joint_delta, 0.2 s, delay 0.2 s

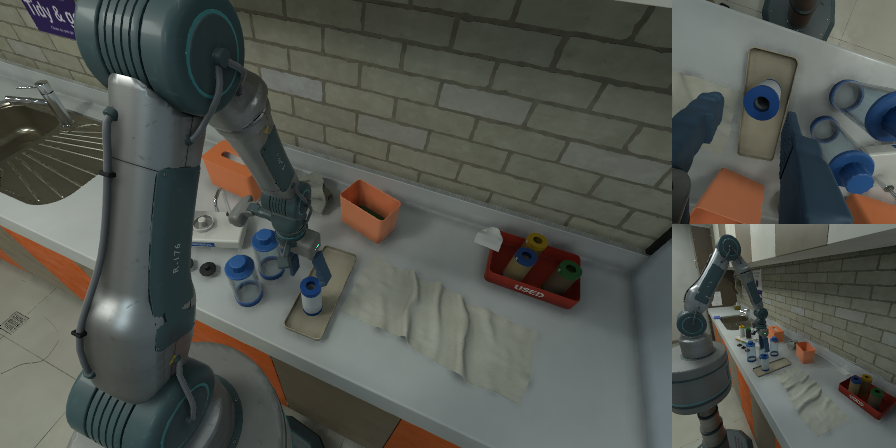R joints -10 27 134 0 19 3, 409 63 170, 0 0 -100, -12 99 0, 68. Torso joints 391. Base. Camera 49 -263 901, 56 34 -76, 53 -85 1

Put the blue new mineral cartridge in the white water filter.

R502543502504456495500 B500500500
